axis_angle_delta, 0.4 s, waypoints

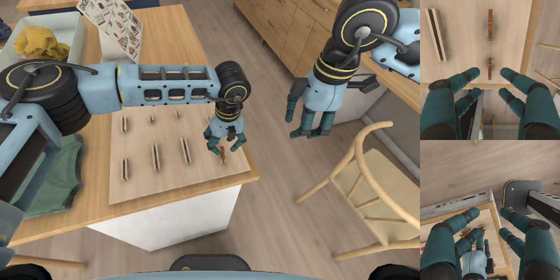R 402 -202 239, 0 0 -100, -100 0 0, 29, tips 19 -23 131, 19 22 131, -19 22 131, -19 -22 131. L 442 -41 100, 0 0 -100, 25 -97 -1, 29, tips 19 23 131, 19 -23 131, -19 -22 131, -19 22 131. Base. Head 0 55. Camera 126 -1 578, 57 0 -82, 0 -100 0

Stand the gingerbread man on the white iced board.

right position: 0.0 0.0 0.0; gripper: 2.9; thumb: 0.0 0.0 0.0; index: 0.0 -0.1 0.0; middle: 0.0 0.0 0.0; ring: 0.0 0.0 0.1
left position: 0.4 0.2 -2.5; rotation: -0.58 -0.70 0.41 0.1; gripper: 2.0; thumb: 0.0 -0.5 0.0; index: 0.0 0.5 0.0; middle: 0.0 0.5 0.0; ring: 0.0 -0.5 0.0
base: 0.0 0.0 0.0
head: -0.7 0.0
